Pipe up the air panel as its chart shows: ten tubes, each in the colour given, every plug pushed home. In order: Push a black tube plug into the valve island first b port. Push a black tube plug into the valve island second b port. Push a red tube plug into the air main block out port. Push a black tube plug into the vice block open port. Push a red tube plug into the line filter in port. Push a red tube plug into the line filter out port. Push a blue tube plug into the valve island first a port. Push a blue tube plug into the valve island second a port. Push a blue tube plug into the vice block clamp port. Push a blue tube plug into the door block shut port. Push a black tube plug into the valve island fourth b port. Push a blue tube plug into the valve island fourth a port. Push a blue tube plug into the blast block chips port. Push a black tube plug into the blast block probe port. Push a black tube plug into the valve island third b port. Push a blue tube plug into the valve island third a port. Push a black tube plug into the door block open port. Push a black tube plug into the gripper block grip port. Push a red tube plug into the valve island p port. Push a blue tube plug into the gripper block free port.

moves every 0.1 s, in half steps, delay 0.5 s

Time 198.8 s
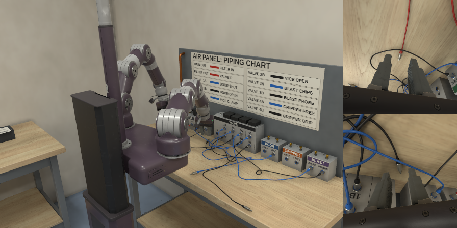C519 R541684678513593533407499537032e515593602 L487664688519597483568500573032e458557655

R495540484
R495526488
R498516493
R499510496
hold
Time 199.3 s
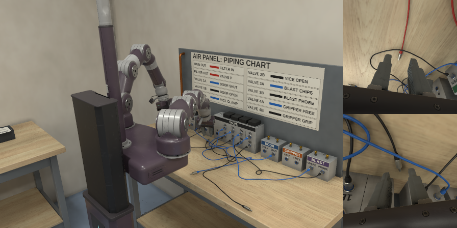C519 R544689683513593533407500537032e516607603 L487664688519597483568500573032e458557654

hold
hold
hold
R499500496
R499502496
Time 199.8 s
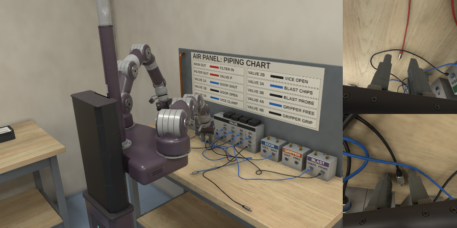C519 R543696681513593533407500537032e516611602 L487664688519597483568500573032e458557654

hold
hold
R498502493500500500468
hold
R496500494
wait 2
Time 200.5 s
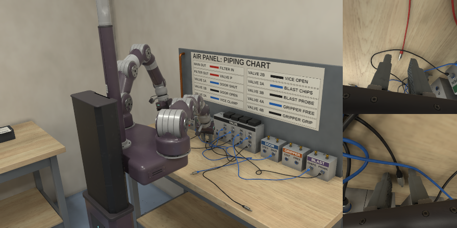C519 R543697681514593534407500537032e516612602 L487664688519597483568500573032e458557655

R497500495
hold
hold
R500470500
R503438505
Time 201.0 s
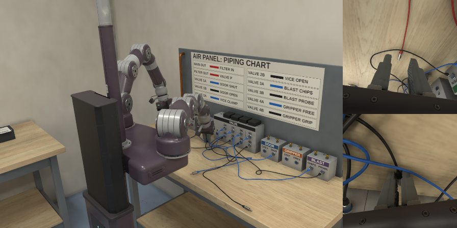C519 R543697681514593533407500537012e516610602 L487664688519597483568500573032e458557655

R505402504500504500500
R506388496500508500500
R507396485500508500500
R510420474498510499500
R518444457497512501500
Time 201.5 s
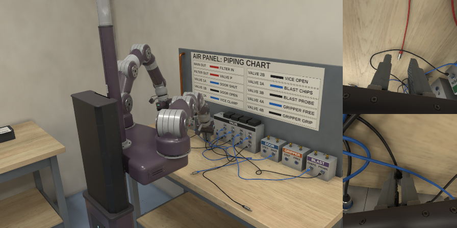C519 R543693681514593534407500537012e516608603 L487664688519597483568500573032e458557655

R528460444500512500500
R542476423500516500500
R554488404500520500500
R568496392497522501500
R578500387497524501500
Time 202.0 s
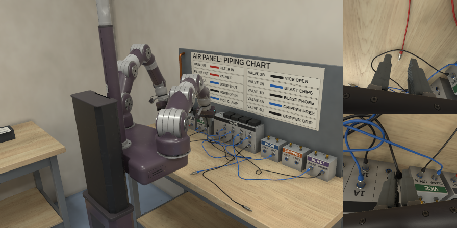C519 R545670679516593532410501543012e516587601 L487664688519597483568500573032e458557655

R581502392498522499500
R573502404498518499500
R555500425498512499500
R538500447
R519498473498502499500
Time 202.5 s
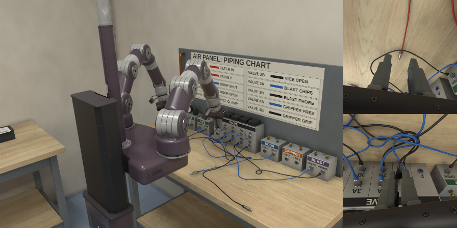C519 R559666657521593530418500557012e521570591 L487664688519597483568500573032e458557655

R507496490
R501496496
hold
R502498492
R516502478501504498500
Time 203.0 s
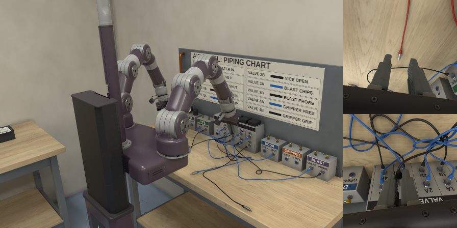C519 R573667637524593527425500566012e530564581 L487664688519597483568500573032e458557655

R531506462501506498500
R541508450500508500500
R545510445500510500500
R541508450500510500500
R532506460498506499500
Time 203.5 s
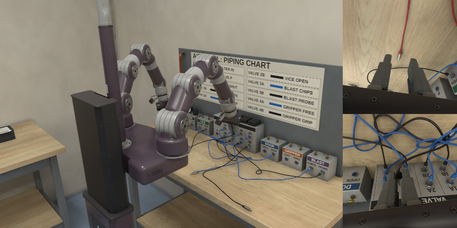C519 R574667636524593526426500567012e531563581 L487664688519597483568500573032e458557655

R519502474
hold
hold
hold
hold
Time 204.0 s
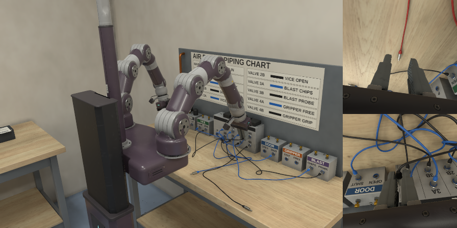C519 R584670625526593525431500572012e536564576 L487664688519597483568500573032e458557655

R501500496
R504502493
R507504492500502500500
R509504492
R509504492
